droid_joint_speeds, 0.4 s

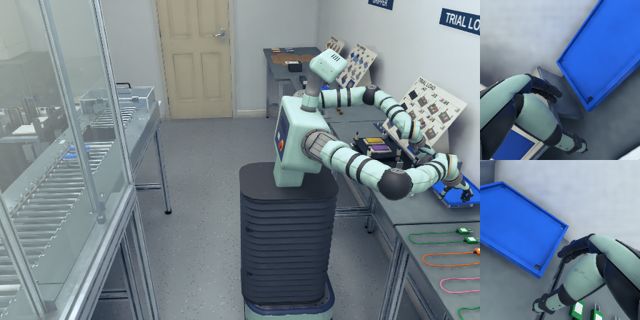R joints 65 86 -57 109 89 -58 70, 548 -302 91, -2 26 -97, 100 -5 -3, 70, tips 13 -2 105, 18 80 106, 3 81 105. L joints 109 20 -88 81 96 -101 119, 549 -64 98, -2 17 -99, -100 -6 1, 70, tips 13 2 104, 17 -80 105, 3 -81 105. Torso joints 209. Base. Camera -249 -1423 877, 1 88 -47, 100 -3 -3

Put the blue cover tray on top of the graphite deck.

[0.10, -0.45, -0.03, -0.65, 0.03, -0.02, -0.32, 0.13, 0.000, 0.000, 0.000, 0.000, 0.000, 0.000, 0.000, 0.000, 0.000, -0.18, -0.24, 0.08, -0.77, -0.27, 0.33, -0.63, 0.13, 0.000, 0.000, 0.000, 0.000, 0.000, 0.000, 0.000, 0.000, 0.000, 0.000, 0.000, 0.000, 0.000]
